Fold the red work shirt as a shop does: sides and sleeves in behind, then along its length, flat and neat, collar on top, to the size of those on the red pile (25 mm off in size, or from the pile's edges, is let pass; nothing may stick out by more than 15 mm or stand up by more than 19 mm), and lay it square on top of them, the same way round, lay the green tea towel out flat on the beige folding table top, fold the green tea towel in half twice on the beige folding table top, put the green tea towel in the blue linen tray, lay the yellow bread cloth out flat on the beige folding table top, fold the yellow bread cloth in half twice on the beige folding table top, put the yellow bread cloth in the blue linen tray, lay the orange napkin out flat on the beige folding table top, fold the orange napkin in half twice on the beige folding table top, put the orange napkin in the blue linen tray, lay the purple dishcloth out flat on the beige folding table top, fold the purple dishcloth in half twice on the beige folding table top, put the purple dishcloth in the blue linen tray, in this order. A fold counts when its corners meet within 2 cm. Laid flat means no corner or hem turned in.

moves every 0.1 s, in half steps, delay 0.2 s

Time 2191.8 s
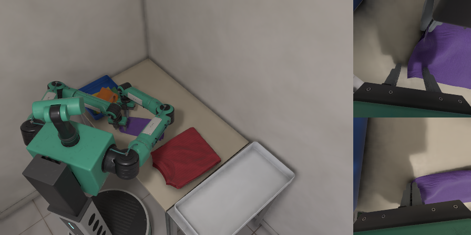C552 R414880549495596473598500480002e481810499 L407883527502599510598500480052e318816548

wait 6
L502506498500500502495
L504504497501498504500
L506504497503498504491
L506506497
L506506497500500502495
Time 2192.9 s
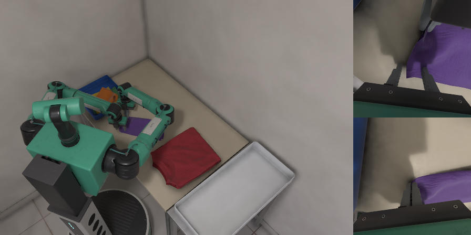C552 R414880550495596473598500480002e481810499 L407883526502600510598500481041e319816548

L506504497
L506504497500500502494
L506504497
L506506497500500502495
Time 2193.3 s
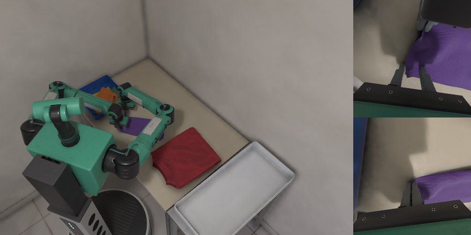C552 R414880550495596473598500480002e481810499 L408882526501599510598501481036e320816548

L506506497
L505504495500500500495
L507504495
hold
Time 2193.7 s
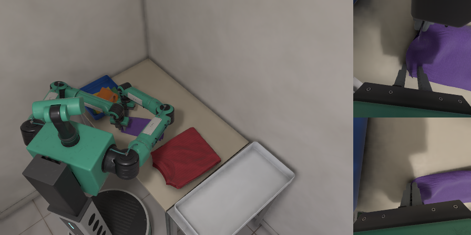C552 R414880550495596473598500480002e481810499 L410882526501599510598501480020e322816548

L504506497
hold
hold
hold
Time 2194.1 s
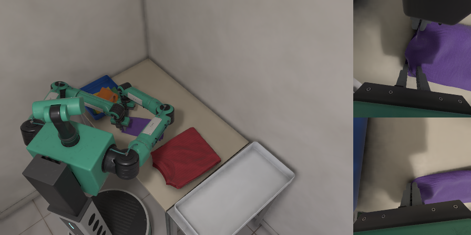C552 R414880550495596473598500480002e481810499 L411883526501599510598501480020e322816548

L500504498
L500502498
L500500498
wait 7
L500498498502500500497
L500498498502500498493
L498498498499500494500
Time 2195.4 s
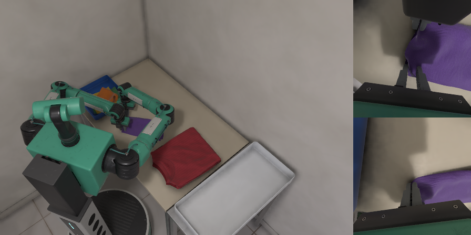C552 R414880550495596473598500480002e481810499 L411882526501599510598501480020e322816548

L496496499499500492497
L496496499
L496498499500500498497
L498498498500500500500
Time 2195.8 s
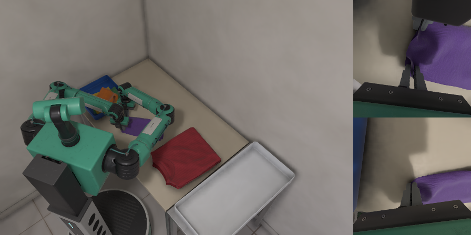C552 R414880550495596473598500480002e481810499 L410882526505599510598497480010e319816548

L500498498500500500505
L500500498
hold
L500498498500500500497
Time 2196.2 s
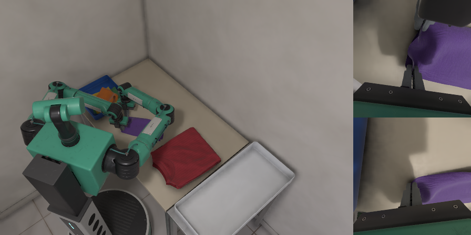C552 R414880550495596473598500480002e481810499 L410882526505599510598497480004e319816548

L500498498
L500498498502500500507
hold
hold
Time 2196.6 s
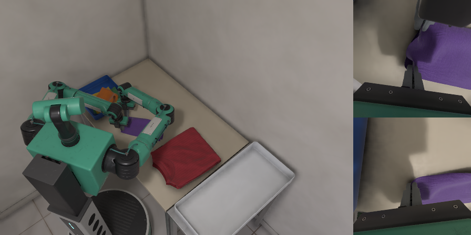C552 R414880550495596473598500480002e481810499 L410882526506599510598496480002e319816548

L500498498500500502497
hold
L500500498500500500507
hold
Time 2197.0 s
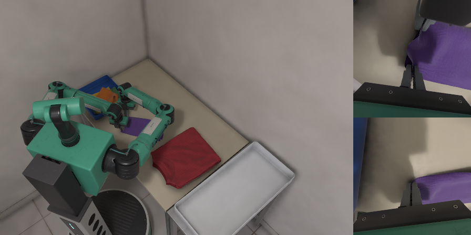C552 R414880550495596473598500480002e481810499 L409882526505599511598497480002e319816548

hold
L502498498500500500497
hold
hold
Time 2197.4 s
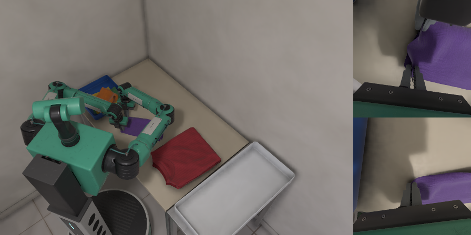C552 R414880550495596473598500480002e481810499 L409882526505599510598497480008e319816548

L500498498
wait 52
L500496498
R502496498 L502492498500500502500
R502494498 L504486497
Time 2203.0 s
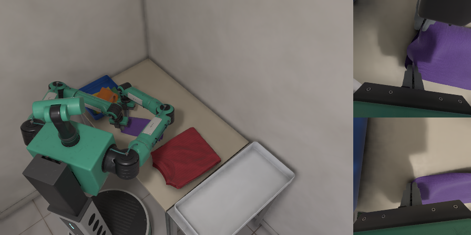C552 R414880550495596473598500480002e481810499 L409882526505599510598497480002e319816548

R504492497 L506482497501500504500
R504488497 L508478497501500504500
R506484497 L512478496501500504500
R506484497 L514476496
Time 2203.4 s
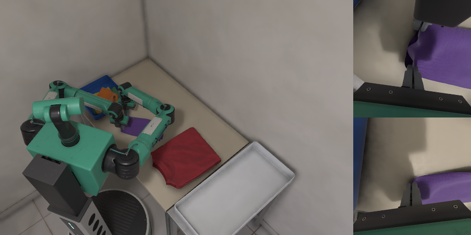C552 R415880550495596473598500480002e482810499 L410879526503599510598499480002e321815549

R508482497 L514476498
R508482497 L516476498
R508482497 L516478498
R508484497 L516480498
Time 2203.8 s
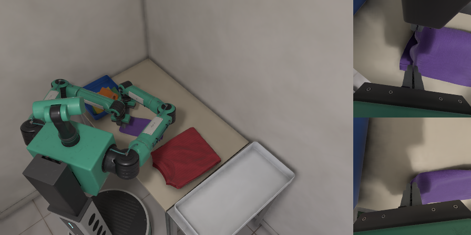C552 R416876549494596473598500480002e483808499 L413875526502599510598500480002e324812549

R508486497 L512484498
R504490497 L510488497
R502494498 L506492497
hold
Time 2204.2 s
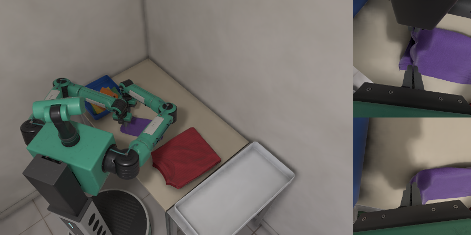C552 R417873549494596473598500480002e485807498 L416871526502599510598500481002e328810550

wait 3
R499496496 L498500498
L496502499
R502494498 L492504499
R502492498 L490506499500500500508
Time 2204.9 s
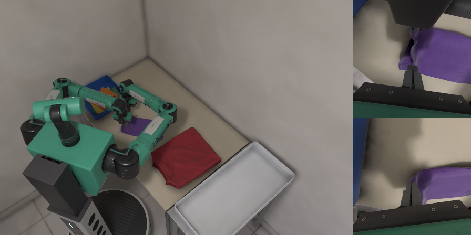C552 R417873549495596473598500480002e485806498 L416871526502599511598500480002e328810550

R502492498 L488506500
R502492498 L486506502500500500529
L486504502
R502494500 L488500500500500500523
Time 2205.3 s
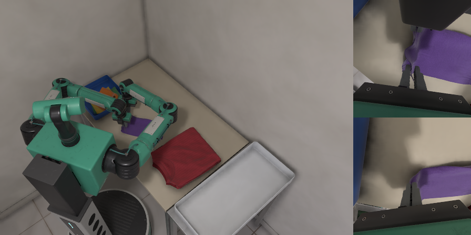C552 R418872549495596473598500480002e486806498 L415872526502599510598500480010e326811550

L490498499
R502496498 L492498499502500500506
L494498499
L496498499
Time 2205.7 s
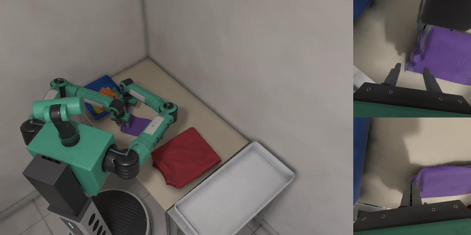C552 R418871549495596473598500480002e486805498 L412872526502599510598500480054e323811550

hold
hold
hold
hold
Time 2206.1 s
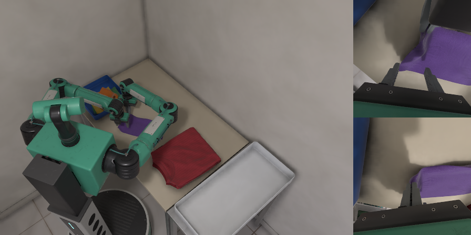C552 R418871549495596473598500480002e486805498 L411872527502599511598500480060e322811550

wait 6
R502496498 L500496498
R502494498 L502492500500500502504
R506492497 L504488499
R508490497 L506484497
R510486497 L508480497
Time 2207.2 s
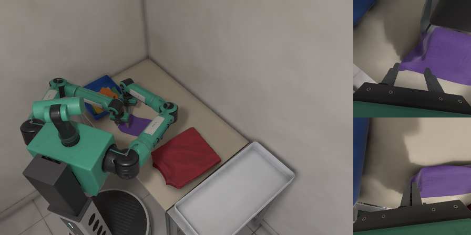C552 R418871549495596473598500480002e487805498 L411872527501599511598501480064e323810550

R509484495 L508476497
R511484494 L508476499
R513484494 L510478499500500500505
R516482496 L510480499
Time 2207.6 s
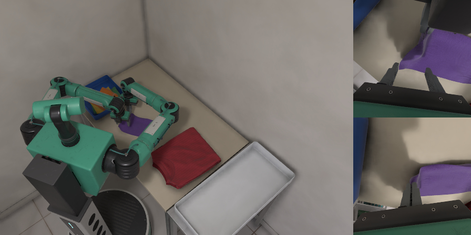C552 R421868549495596473598500480002e489804497 L413868527501599511598501480064e325808550

R516482496 L510482499
R514482496 L508484497
R511484494 L506488497
R507488495 L504492497
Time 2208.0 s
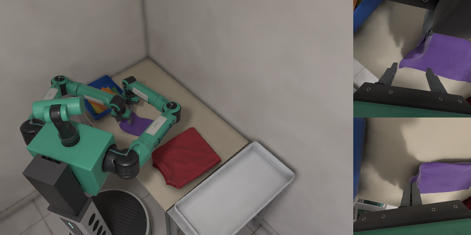C552 R424865548494596473598500480002e491802496 L415864527501599511598501480069e327806551

R506494497 L502494498500500500503
hold
R502498498 L500498500500500498495
hold
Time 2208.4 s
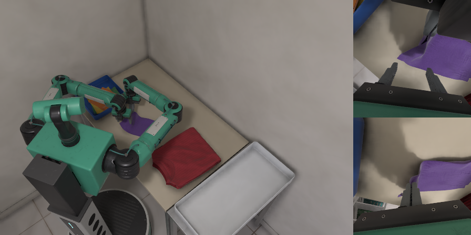C552 R425863548495596473598500480002e492801495 L416863527501599511598501480072e327806551

L500498498500500500500
hold
hold
hold
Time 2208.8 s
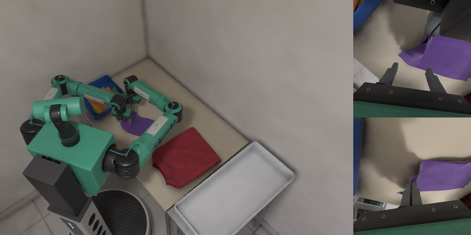C552 R425863548495596473598500480002e492801495 L416862527502599511598500480067e327806551

hold
L498498498502504500500
L494500501502508500503
L490502503504514497500
L487504506507520495492
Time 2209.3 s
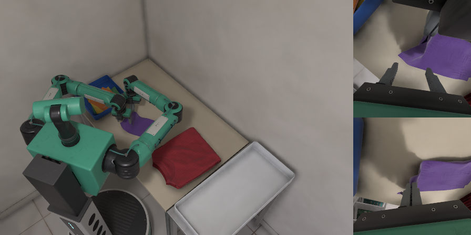C552 R425863548495596473598500480002e492801495 L416862527502599512598501478067e327806551

L483506506509528495500
L481506507511530494500
L481506509511532494500
L481506509511532494495
